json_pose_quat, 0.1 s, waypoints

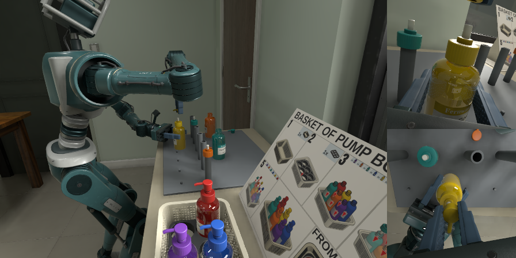R 340 -227 1003, 0 0 -100, -23 -97 0, 19. L 339 -227 895, 52 -86 0, -86 -52 0, 53. Base. Camera -114 -1010 1241, 52 78 -34, 82 -57 -4
{"right": {"position": [0.340, -0.227, 1.003], "rotation": [0.001, 0.993, -0.118, 0.000], "gripper": 0.019}, "left": {"position": [0.339, -0.227, 0.895], "rotation": [0.348, 0.616, -0.349, 0.615], "gripper": 0.053}, "base": [0.000, 0.000, 0.000]}

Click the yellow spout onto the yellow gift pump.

{"right": {"position": [0.335, -0.220, 0.988], "rotation": [0.001, 0.988, -0.153, -0.001], "gripper": 0.000}, "left": {"rotation": [0.349, 0.614, -0.349, 0.616], "gripper": 0.044}}
